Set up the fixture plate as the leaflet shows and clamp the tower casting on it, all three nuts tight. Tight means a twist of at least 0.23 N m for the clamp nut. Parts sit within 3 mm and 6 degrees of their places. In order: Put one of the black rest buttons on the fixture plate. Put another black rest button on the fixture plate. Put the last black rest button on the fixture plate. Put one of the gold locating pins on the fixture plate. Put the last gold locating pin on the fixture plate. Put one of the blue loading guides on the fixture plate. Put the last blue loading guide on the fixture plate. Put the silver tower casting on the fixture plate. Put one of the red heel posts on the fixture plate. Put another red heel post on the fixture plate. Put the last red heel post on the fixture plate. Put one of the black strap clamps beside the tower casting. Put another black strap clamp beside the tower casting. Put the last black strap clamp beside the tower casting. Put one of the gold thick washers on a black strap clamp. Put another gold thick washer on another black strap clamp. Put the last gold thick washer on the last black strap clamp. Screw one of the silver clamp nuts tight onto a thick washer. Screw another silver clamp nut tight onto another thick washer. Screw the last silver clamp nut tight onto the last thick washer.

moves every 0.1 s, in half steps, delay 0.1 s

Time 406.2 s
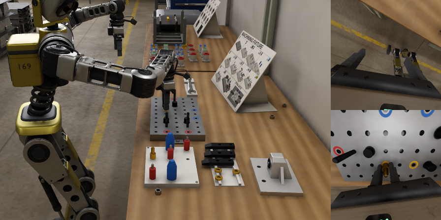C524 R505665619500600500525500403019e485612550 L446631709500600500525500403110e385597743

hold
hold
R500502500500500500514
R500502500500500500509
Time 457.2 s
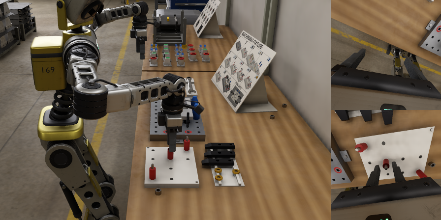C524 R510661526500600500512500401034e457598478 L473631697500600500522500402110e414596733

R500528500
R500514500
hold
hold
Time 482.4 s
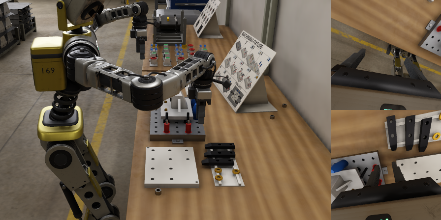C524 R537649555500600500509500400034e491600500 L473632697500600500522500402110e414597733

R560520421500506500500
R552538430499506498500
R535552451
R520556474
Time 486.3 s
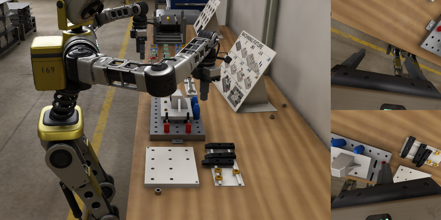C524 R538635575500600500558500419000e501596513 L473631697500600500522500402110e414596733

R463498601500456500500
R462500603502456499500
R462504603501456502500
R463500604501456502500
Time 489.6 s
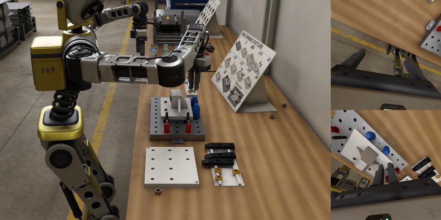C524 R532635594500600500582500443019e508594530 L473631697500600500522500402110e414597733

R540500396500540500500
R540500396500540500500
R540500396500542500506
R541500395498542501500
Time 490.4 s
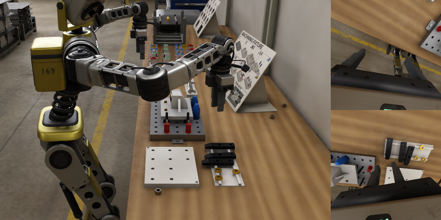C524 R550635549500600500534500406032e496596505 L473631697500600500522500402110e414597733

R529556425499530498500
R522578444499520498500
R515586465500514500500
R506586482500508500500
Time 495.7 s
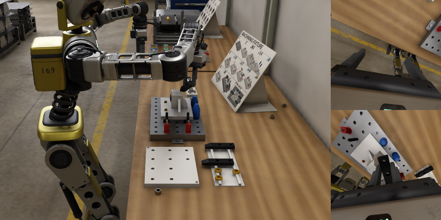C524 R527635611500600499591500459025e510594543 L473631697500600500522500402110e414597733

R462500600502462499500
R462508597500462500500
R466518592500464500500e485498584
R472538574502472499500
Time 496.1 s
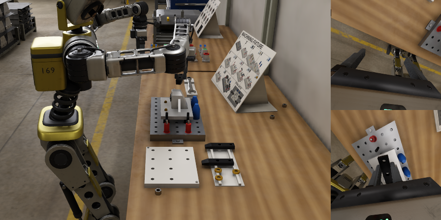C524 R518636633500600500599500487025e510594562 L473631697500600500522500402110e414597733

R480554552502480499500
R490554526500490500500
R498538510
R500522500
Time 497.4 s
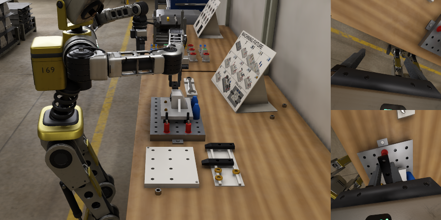C524 R514650645500600500600500502025e507600573 L473631697500600500522500402110e414596733

R500510500
R500512500
R500514500
R500516500
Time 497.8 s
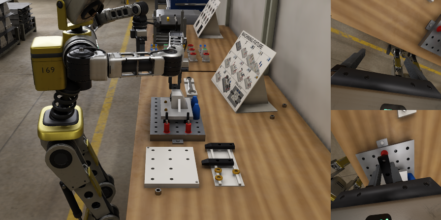C524 R514653645500600500600500502025e507601573 L473631697500600500522500402110e414596733

R500516500
R499516498
R500516500
R500512500
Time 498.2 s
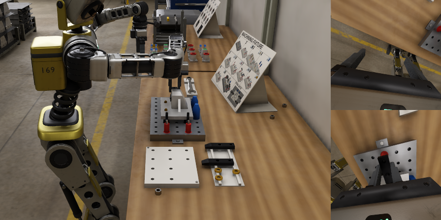C524 R514657645500600500600500502025e507603573 L473631697500600500522500402110e414596733

R500508500
hold
hold
R500502500500500500514
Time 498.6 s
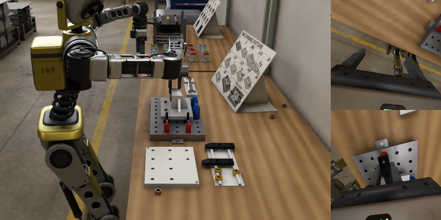C524 R514658645500600500600500502025e507604573 L473631697500600500522500402110e414596733

R500502500500500500509
hold
hold
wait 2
R500484500
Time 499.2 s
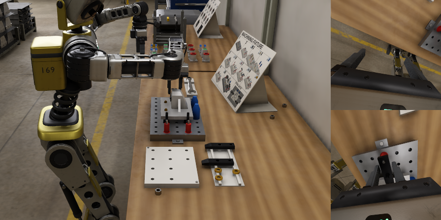C524 R514658645500600500600500502034e507604573 L473631697500600500522500402110e414596733

R499464498
R501436494500498500500
R506414488500494500500e504450492 Le500500500
R515412465500482500500
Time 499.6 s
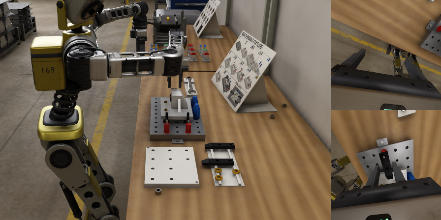C524 R514649644500600500600500503034e507601572 L473631697500600500522500402110e414596733

R527426437500470500500
R535454416498462501500
R542478405498456501500
R542494399500452500500
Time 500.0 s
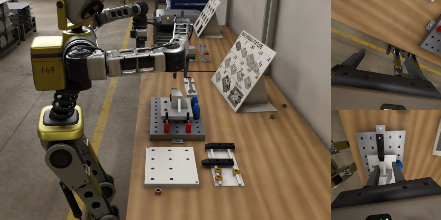C524 R520635630500600500597500526034e510593562 L473631697500600500522500402110e414596733

R542498399500452500500e502504406
R542500399500452500500e495498411
R542500399498450501500
R542500399497450500500
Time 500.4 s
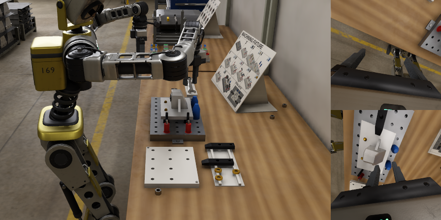C524 R529635608500600501581500558034e510594542 L473632697500600500522500402110e414597733

R542500399499452498500
R541502398500452500500
R541500398500452500500
R542500399500452500500
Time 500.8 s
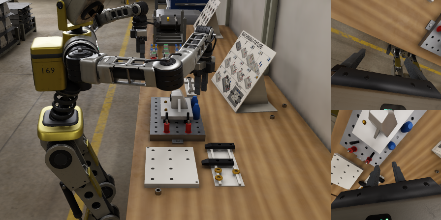C524 R538635586500600500556500583034e507595525 L473631697500600500522500402110e414597733

R542500399500450500500e476494448
R542504399499450498500
R542510402499452498500
R536534414498458501500
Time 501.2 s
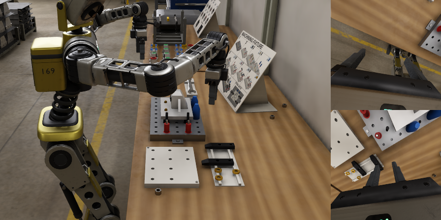C524 R547635565500600500523500597034e501595513 L473631697500600500522500402110e414597733

R529558428500466500500
R521578450500476500500
R515586467499484498500
R507584484499492498500e495522494
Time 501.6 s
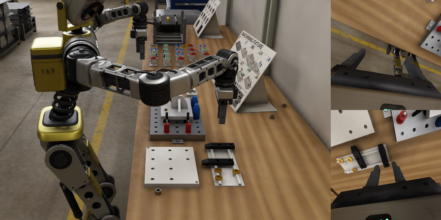C524 R553649551499600500500500600034e497600507 L473631697500600500522500402110e414597733

R502572493500496500500
R500554497
R500538500
R501520502
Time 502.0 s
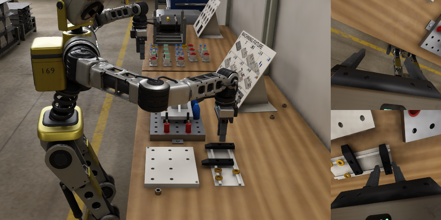C524 R554663549499600500497500600034e496605506 L473631697500600500522500402110e414597733

R500510500
R500504500
hold
hold
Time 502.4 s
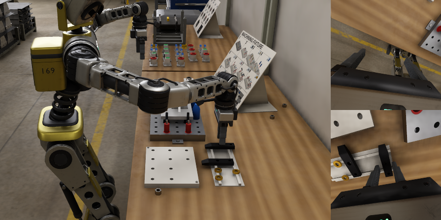C524 R554665549500600500497500600034e496606506 L473631697500600500522500402110e414597733

R500512500
R500526500
R500530500
R500524500
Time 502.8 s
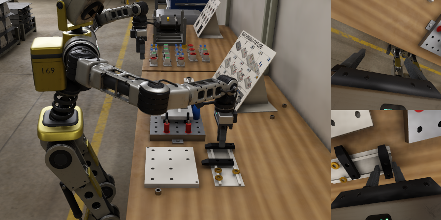C524 R554668549499600500497500600034e496607506 L473631697500600500522500402110e414597733

R500514500
hold
hold
R500500500500500500466
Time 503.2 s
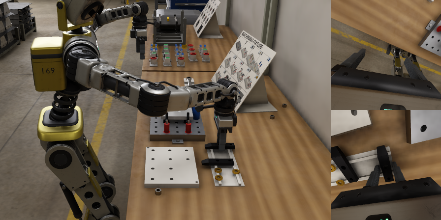C524 R554671549500600500497500600034e496609507 L473631697500600500522500402110e414597733

hold
hold
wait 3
R500484500
R500462500500502500500
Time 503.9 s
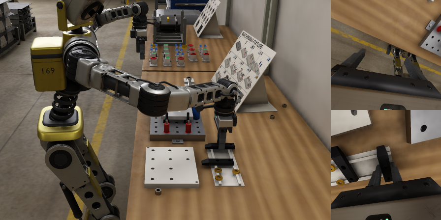C524 R554671549499600500497500600026e496609507 L473631697500600500522500402110e414597733

R495430504500508497500
R490408510500516500500
R479402522500532500500
R471412534500548500500
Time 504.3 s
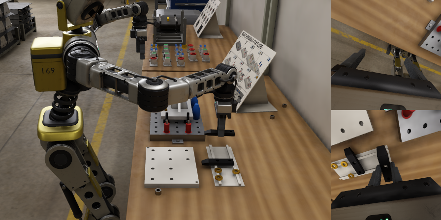C524 R552655551500600500506500600026e496604506 L473631697500600500522500402110e414597733

R463436540500558500500e501476502
R458460544501564502500e503484503
R458480544501568502500e505492506
R458492544498568501500e506498508
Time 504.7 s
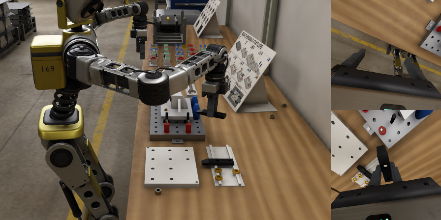C524 R544643559500600500548500588026e496599506 L473631697500600500522500402110e414596733

R458496547498568501500e506496508
R458498547500568500500
R458500544500568500500
R458504544501568502500
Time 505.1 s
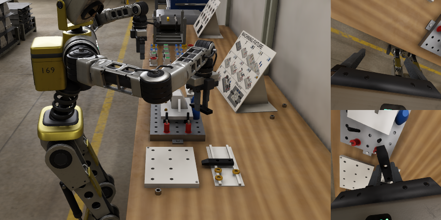C524 R535643569501600499585500553026e498599508 L473631697500600500522500402110e414597733

R458508544501568502500
R460514543500564500500
R473522530500544500500
R486526514500524500500
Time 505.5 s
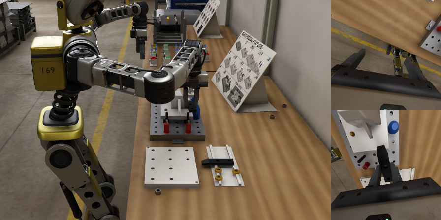C524 R527645578500600499600500509026e500600511 L473631697500600500522500402110e414597733

R495520504
R498512501
hold
hold
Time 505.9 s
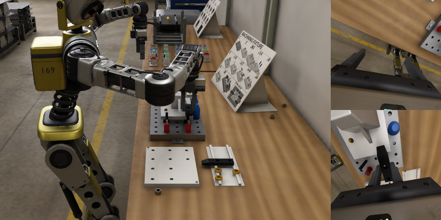C524 R526649579500600500600500503026e500602512 L473631697500600500522500402110e414597733

hold
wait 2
R500504500
R502510499
R500512500
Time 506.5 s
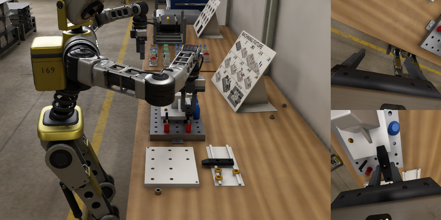C524 R526650579500600500600500503026e500603512 L473631697500600500522500402110e414597733

R500510500
R500512500
R500514500
R500514500
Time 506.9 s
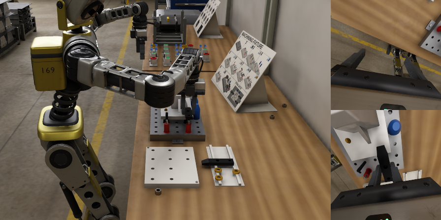C524 R526653579500600499600500503026e500604512 L473631697500600500522500402110e414597733

R500514500
R500516500
R500516500
R500514500
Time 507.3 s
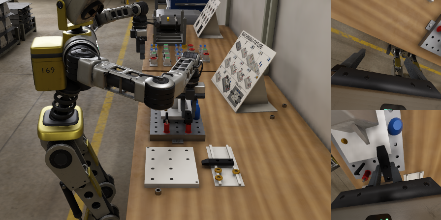C524 R526656579500600499600500503026e500605512 L473631697500600500522500402110e414597733

R500508500
R500504500
hold
hold
R500502500498500501515
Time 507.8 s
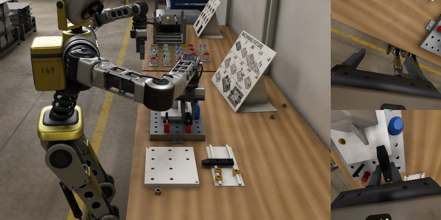C524 R526658579500600500600500503026e500606512 L473631697500600500522500402110e414597733

R500502500498500501508
hold
hold
hold
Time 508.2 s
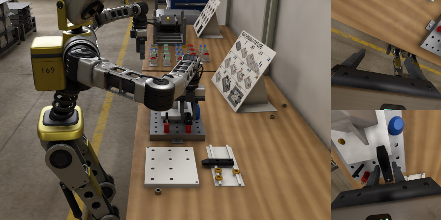C524 R526658579499600499600501503034e500606512 L473631697500600500522500402110e414597733

R500500500
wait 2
R500484500
R500468497
R504454489502492499500e498474494
R510452477500482500500
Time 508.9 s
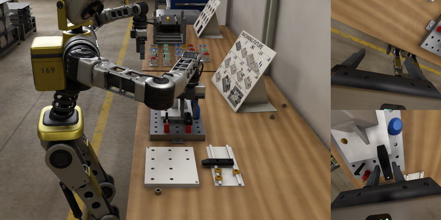C524 R526655579500600500600500503034e500605512 L473631697500600500522500402110e414597733

R519462454500462500500
R529478431500444500500
R533488417500436500500
R534496414500432500500
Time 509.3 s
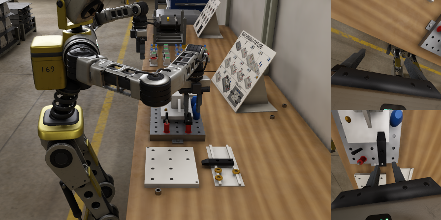C524 R530647569500600500596500529034e496601506 L473632697500600500522500402110e414596733

R535500416500432500500
R534500418500432500500
R533500417500432500500
R533502417499432498500
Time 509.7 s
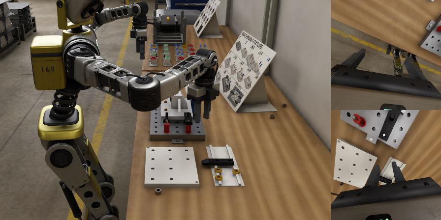C524 R537646551500600500570500571034e490601498 L473631697500600500522500402110e414596733

R533504417499432498500
R533510417500434500500
R531528421500436500500
R529546431500442500500
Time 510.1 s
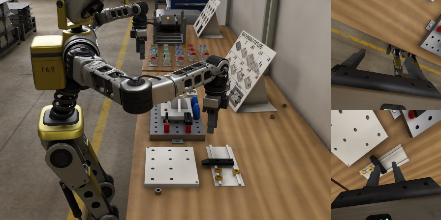C524 R544647533500600500528500596034e485601493 L473631697500600500522500402110e414596733

R521560452499460498500e493510495
R511564476499480498500e495508497
R504552492499492498500
R500534497
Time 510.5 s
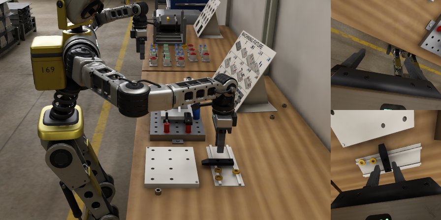C524 R549659523500600500498500600034e483603492 L473632697500600500522500402110e414596733

R498520501
R498512501500500500500
hold
hold
